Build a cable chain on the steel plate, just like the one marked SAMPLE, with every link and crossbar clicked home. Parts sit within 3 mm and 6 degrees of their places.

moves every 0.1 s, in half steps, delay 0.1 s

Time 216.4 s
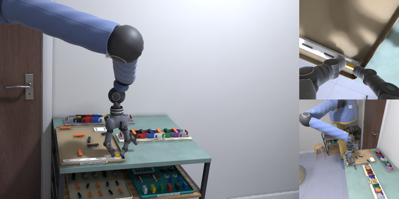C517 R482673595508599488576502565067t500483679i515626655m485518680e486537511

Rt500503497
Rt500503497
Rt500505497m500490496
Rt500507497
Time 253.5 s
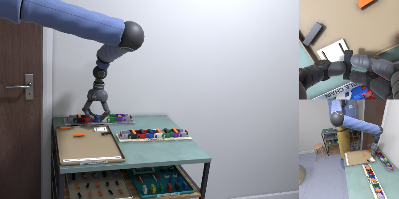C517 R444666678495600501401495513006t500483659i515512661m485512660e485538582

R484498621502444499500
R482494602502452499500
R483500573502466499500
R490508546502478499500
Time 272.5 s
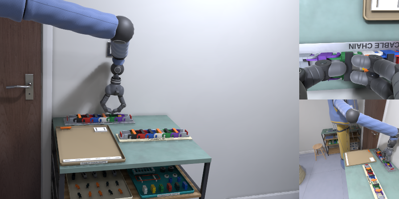C517 R463666711495600498404494473007t500484659i515513660m485513660e473536612

R499508508500492497500
R498502501
R497498500502500499500
hold
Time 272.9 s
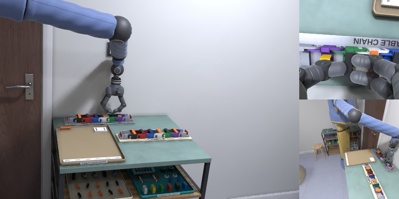C517 R464668714496600498406495468007t500484659i515513660m485513660e471536617

hold
R497496500
hold
hold
R498496497
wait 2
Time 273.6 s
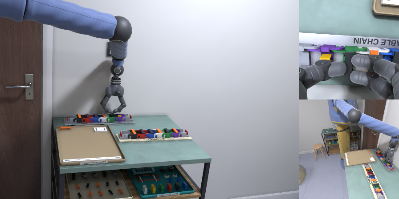C517 R464668714496600499405496468007t500484659i515513660m485513660e471536616

hold
R496504498512500503500
R495508496522502506500
R497508492518502504500
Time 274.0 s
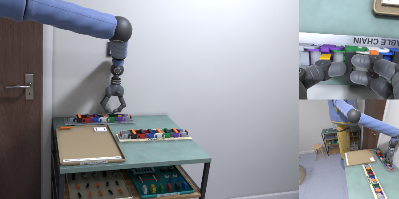C517 R463669714495600502405496468007t500484659i515513660m485513660e472537613

R496504498
R496504501
R497502500501500502500
R498498497
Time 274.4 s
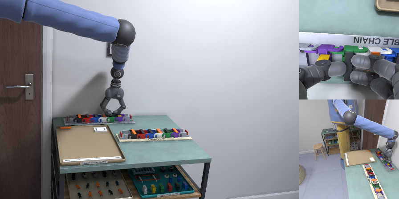C517 R463671714493599509405497468007t500484659i515513660m485513660e475539607

R499498496500500500500
R499498498492500496500
R497500502485500494500
R494500505486500495500
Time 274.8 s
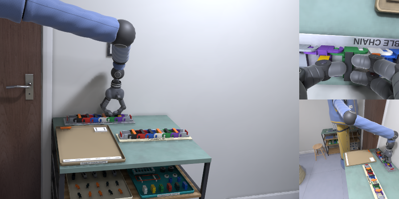C517 R464671713494599508405496468007t500484659i515513660m485513660e475539608

R494502502490500497500
hold
hold
R498502497499500498500
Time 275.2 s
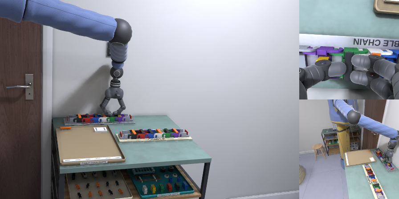C517 R463672714496600501405496468007t500484659i515513660m485513660e471538614

R498506497e491504514
R496508498
R495510496
R496510498
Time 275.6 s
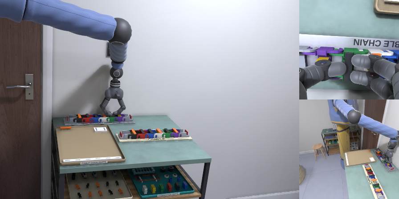C517 R463672713496600501405497468007t500484658i515513660m485513660e471538616

hold
R498510497
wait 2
R496506498t500503499i500498500m500498500
R498502497t500500501i500499500m500499500
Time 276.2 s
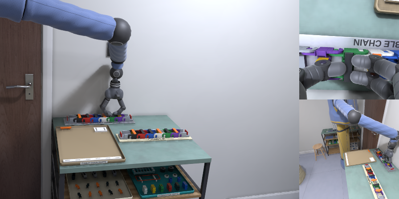C517 R463673713496600501405497468007t500483658i515513659m485513660e470538616

R498500497t500498500i500501500m500502500
R498498497t500497500i500503500m500503500
R496492498t500495500i500505500m500505500
R496486498t500494500i500509501m500508500
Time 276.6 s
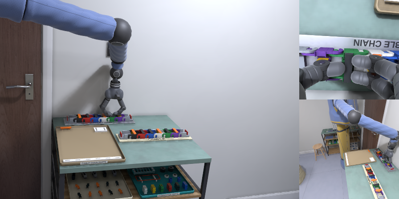C517 R463673713496600500405496468011t500481658i515514658m485515660e471538615

R491478494500494500500i500508501
R480474487500486500500i500505501
R460478470500472500500
R441488452500456500500
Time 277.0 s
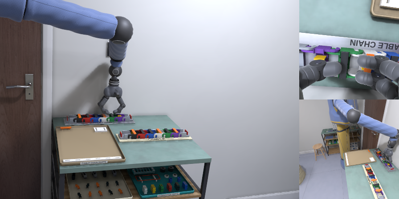C517 R461669711496600500408497462023t500476658i515522659m485522660e472536614

R422494431500438500500t500500501
R411496417497426500500e518476474
R404496410497420500500e514474482
R399498411497418500500e509482488
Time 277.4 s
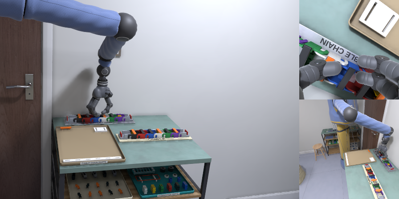C517 R445668697497600498435497424024t500476659i515523660m485522660e476532608

R399498414498418501500e507486490
R399500414497418502500e503488498
R400498415496420501500e499490506
R404498420497424500500e496494511
